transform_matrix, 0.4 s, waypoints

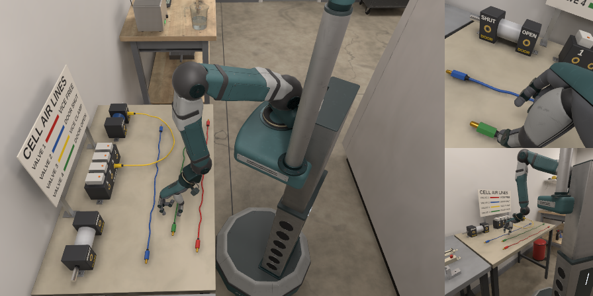R 284 382 71, -20 36 -91, 90 44 -3, 26, tips 15 19 124, 15 75 126, 6 43 74. Base. Camera -170 784 1107, 33 -57 -75, -86 -52 1
matrix: -0.386 0.900 -0.204 0.284 0.826 0.435 0.358 0.382 0.411 -0.031 -0.911 0.071; gripper: 0.026; thumb: 0.015 0.019 0.124; index: 0.015 0.075 0.126; middle: 0.006 0.043 0.074
base: 0.000 0.000 0.000

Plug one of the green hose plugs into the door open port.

matrix: -0.398 0.895 -0.202 0.274 0.820 0.446 0.357 0.388 0.410 -0.024 -0.912 0.046; thumb: 0.016 0.018 0.124; middle: 0.007 0.043 0.074
